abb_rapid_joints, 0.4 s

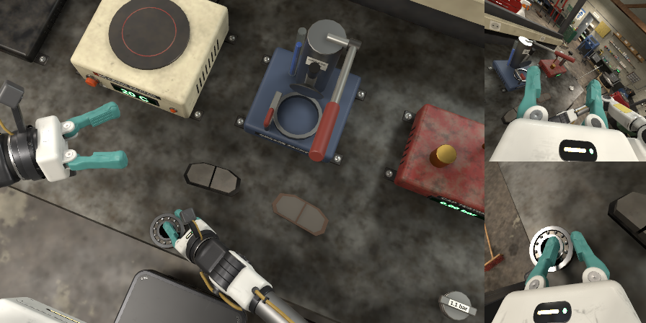R joints 62 115 48 115 43 -14 5, 363 32 25, 27 76 -59, 94 -34 -1, 18. L joints 31 3 17 145 -73 -74 -126, 413 85 418, 60 -80 -7, -71 -57 40, 72. Torso joints 841. Camera 305 -136 1009, 22 9 -97, 37 -93 0
T_ROB_R: MoveAbsJ [61.6,114.5,48.4,114.9,43.2,-14.0,5.0], vmax, fine, tool0;
T_ROB_R: g_MoveTo 17.6;
T_ROB_L: MoveAbsJ [31.0,2.7,16.8,145.3,-72.9,-74.0,-126.0], vmax, fine, tool0;
T_ROB_L: g_MoveTo 72.0;
Set_torso [841.0];

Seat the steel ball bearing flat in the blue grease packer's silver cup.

T_ROB_R: MoveAbsJ [62.1,112.8,49.3,117.2,43.7,-14.9,5.6], vmax, fine, tool0;
T_ROB_R: g_MoveTo 0.0;
